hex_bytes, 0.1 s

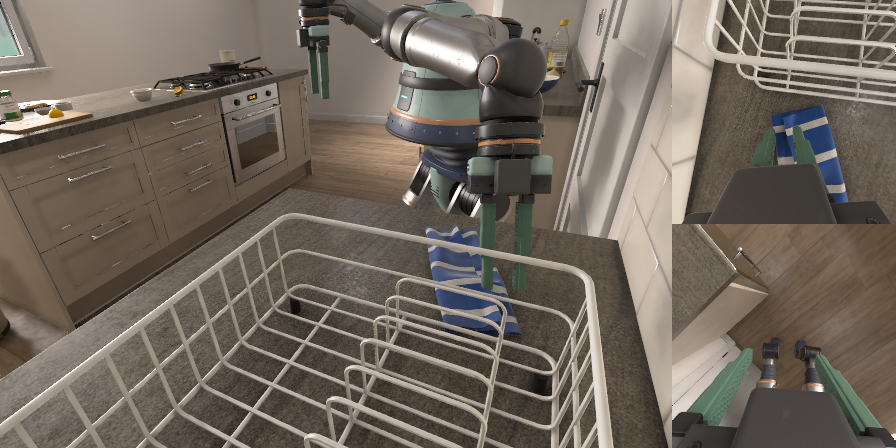R -46 143 952, 0 100 0, -30 0 95, 80. L 178 271 358, -4 93 -37, -97 5 24, 22. Camera 1236, -3 47 88, 100 5 0

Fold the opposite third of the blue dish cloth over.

800800800800800800000800801800800800800BA5
